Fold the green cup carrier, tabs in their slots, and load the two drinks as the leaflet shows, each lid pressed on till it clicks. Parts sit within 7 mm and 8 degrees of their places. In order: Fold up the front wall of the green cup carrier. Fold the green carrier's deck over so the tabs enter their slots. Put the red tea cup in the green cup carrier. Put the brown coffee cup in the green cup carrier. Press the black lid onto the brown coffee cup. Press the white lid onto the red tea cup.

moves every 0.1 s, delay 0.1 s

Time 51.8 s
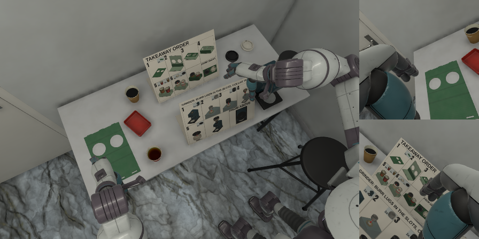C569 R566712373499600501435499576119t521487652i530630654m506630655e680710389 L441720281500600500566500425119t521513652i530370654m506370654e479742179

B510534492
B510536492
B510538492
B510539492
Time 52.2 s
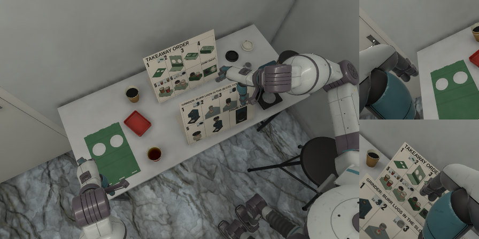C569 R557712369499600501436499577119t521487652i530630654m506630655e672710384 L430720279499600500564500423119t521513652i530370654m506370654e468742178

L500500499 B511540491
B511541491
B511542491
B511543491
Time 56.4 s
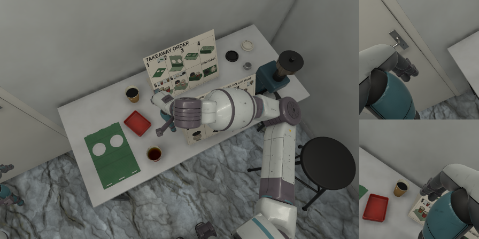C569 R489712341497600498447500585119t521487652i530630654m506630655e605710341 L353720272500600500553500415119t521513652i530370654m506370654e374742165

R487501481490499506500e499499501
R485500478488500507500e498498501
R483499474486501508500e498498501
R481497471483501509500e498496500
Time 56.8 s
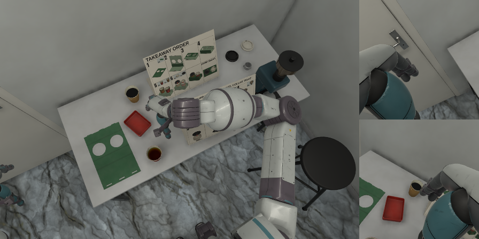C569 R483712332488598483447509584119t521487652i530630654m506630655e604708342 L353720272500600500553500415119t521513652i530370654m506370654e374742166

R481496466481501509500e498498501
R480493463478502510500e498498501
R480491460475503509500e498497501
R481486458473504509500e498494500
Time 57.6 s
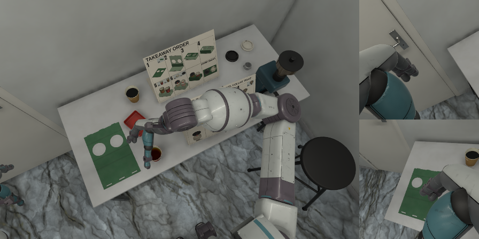C569 R467701297465560428448551568119t521486652i530630654m506630654e601704343 L353720271500600500553500415119t521513652i530370654m506370654e374742165

R486465459460509501500e498495501
R487461463458509498500e496494501
R487458467456510496500e497495501
R488456473454510493500e497495501
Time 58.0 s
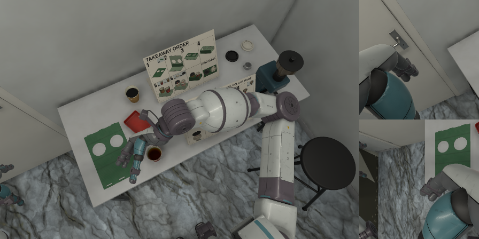C569 R461685280455515412456582537119t521486652i530630654m506630654e600701343 L353720272500600500553500415119t521513652i530370654m506370654e374742166

R488456478452510490500e497495501
R487455485451509487500e496493501
R486455491451509485500e496493501
R485458498450509483500e495492500
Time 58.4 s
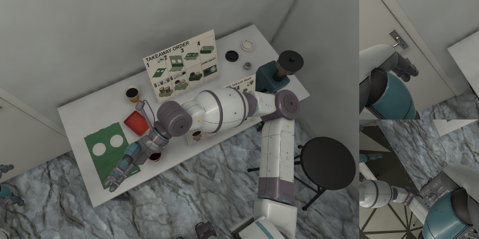C569 R455665272442468426472594482119t521486652i530630654m506630654e598698343 L353720272500600500553500415119t521513652i530370654m506370654e374742166

R485462504449508481500e496493500
R484467510449507479500e497495501
R482473514448506477500e495495501
R481479517448505476500e495495501
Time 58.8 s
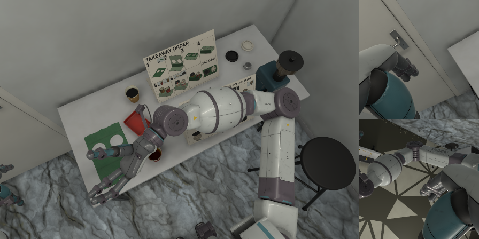C569 R448649276422448465490565425119t521486652i530630654m506630654e596694344 L353720271500600500553500415119t521513652i530370654m506370654e374742166

R480484519449505475500e495495501
R480492521449504475500e494494500
R481496521450504475500e494493500
R482504522451504475500e496494500
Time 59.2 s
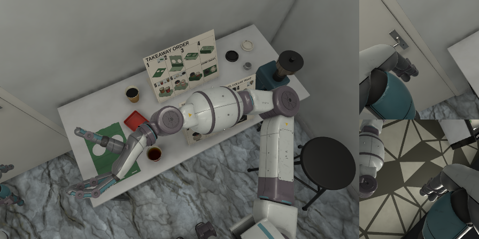C569 R439644285405468502497501400119t521486652i530630654m506630654e594690343 L353719272500600500553501415119t521513652i530370654m506370654e374742165

R483510521451504475500
R484513519452504476500
R485518517453505476500
R488520514455505477500
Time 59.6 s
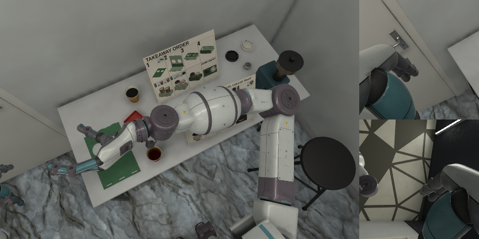C569 R432650293402511514482441421119t521486652i530630654m506630654e592688344 L353720272500600500553500415119t521513652i530370654m506370654e374742165

R490522512457505477500
R492525510459506478500
R494525507461507479500
R496527505463507480500e497495500
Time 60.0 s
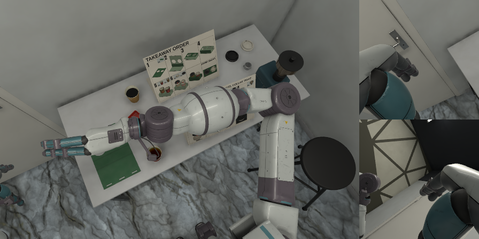C569 R429661298412548503454417468119t521486652i530630654m506630654e591685343 L353720271500600500553501415119t521513652i530370654m506370654e374742165

R498526503466507481500e498491499
R500524502468507482500e498491499
R501522499471507482500e496493500
R502523499473507483500e497495500
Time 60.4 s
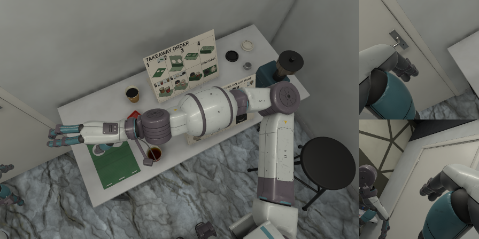C569 R428672298427566482432428511119t521486652i530630654m506630654e590682343 L353720272500600500553501415119t521513652i530370654m506370654e374742166

R503520498476507485500e497494500
R504519498479507486500e499494499 Le500499499
R504516497482506487500e498494499
R504514497484506489500e497495499
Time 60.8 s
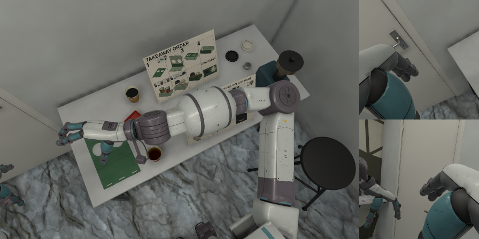C569 R430680296439571465421452539119t521486652i530630654m506630654e589681343 L353720272500600500553500415119t521513652i530370654m506370654e374742165

R504511497487505491500e499495499
R504510498489504492500
R503508498492503493500
R502506499494502495500
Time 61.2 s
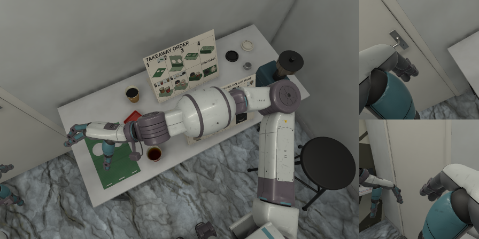C569 R432685295445571456419469550119t521486652i530630654m506630654e589680343 L353720272500600500553500415119t521513652i530370654m506370654e374742165

R501503499496502497500
hold
R500500499
hold
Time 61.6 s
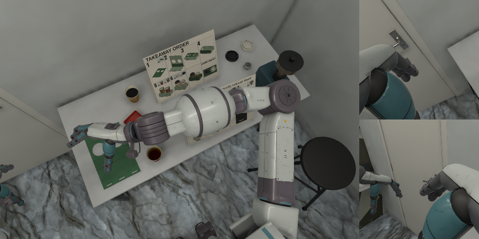C569 R432686294447571453419476554119t521486652i530630654m506630654e589679343 L353720272500600500553500415119t521513652i530370654m506370654e374742165

hold
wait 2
Li498500500m500512500
Li495500500m500542491
Li493500499m501567464
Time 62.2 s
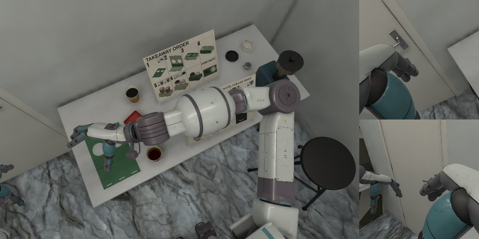C569 R432686294448571453419476554119t521486652i530630654m506630654e589679343 L353720272500600500553500415119t521514652i529370654m506377654e374742165

Li494500499m502559446
Lm501531455
Lm501508474
Lm501502489
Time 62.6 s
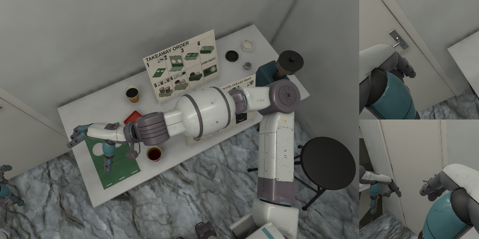C569 R432686294448571453419476554119t521486652i530630654m506630654e589679343 L353720272500600500553500415086t521514652i522371653m508445601e374742165

hold
hold
Ri499500500m500492500
Ri496500500m500460493
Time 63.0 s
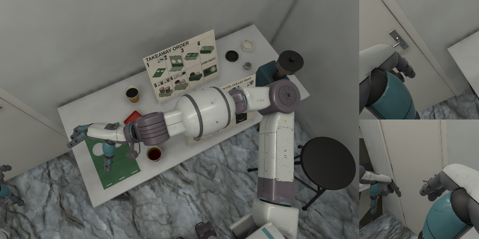C569 R432686294448571453419476554119t521486652i530630654m506630654e589679343 L353720272500600500553500415085t521514652i522371653m508446593e374742165

Ri493500499m501433467
Ri493500499m502438446
Rm501466453
Rm500490473
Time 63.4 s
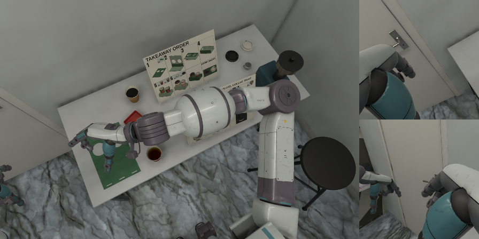C569 R432686294448571453419476554087t521486652i523629653m507559612e589679343 L353720272500600500553500415085t521514652i522371653m508446593e374742165

Rm501497491
Rm501500494
Rm501500496
R499503501500500499500t500503501i500490502 L501503501500500499500t500497501i499510502
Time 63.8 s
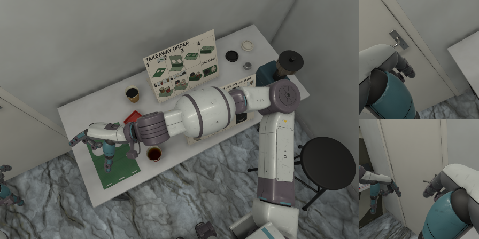C569 R432686294448571453419476554085t521486652i522629653m508554594e589679343 L353720272500600500553500415085t521514652i522371653m508446593e374742165

R496508503501501498500t500506501i500487502 L504509502501500497500t500494501i500514502
R492516506501502497500t500509501i500485501 L508517504503500495500t500491501i500515501
R488524509502503495500t500510500i500488500e488499501 L512524506504501493500t500490500i500512500
R485531511502504494500t500510500i500489500 L516531509505501491500t500490500i500510500
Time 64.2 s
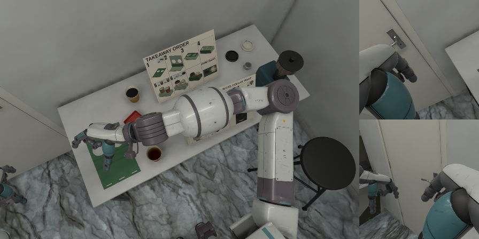C569 R430691296449573455420478555069t522494653i522614654m509554593e586680343 L356724273504600503553500415069t522506653i522386654m508446593e376747164

R482537514503505492500t500511500i500490496 L520538511506501489500t500489500i500510500
R480542515503506491500t500511500i501490491 L522543512507501488500t500489500i500511500
R478544517504507491500t500510500i502490486e472502502 L523546512508501487500t500489500i500511500
R478545516504507491500t500510494i502491485 L523547512508501486500t500489500i500511500
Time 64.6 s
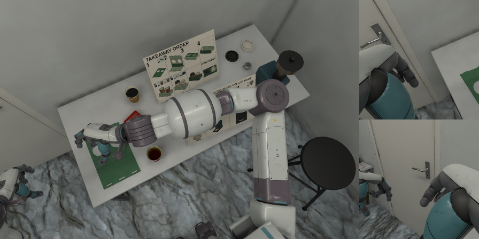C569 R423707302455580461422485560049t522507653i522599648m509554593e576682344 L364739278519597511552500414049t522493653i522400654m508446593e383761161

R478545516504507490500t501511486i501496492 L524547511508501486500t500489500i500505500
R478545516504507490500t502510484i501496495e467505499 L524546512507502486500t500489500i500504500
R478545516504507491500e467504498 L524547512507502486500t499500500e534540496
R478545516504506491500t501505492e466505497 L523547513508501486500t500493499i501512498m500500498
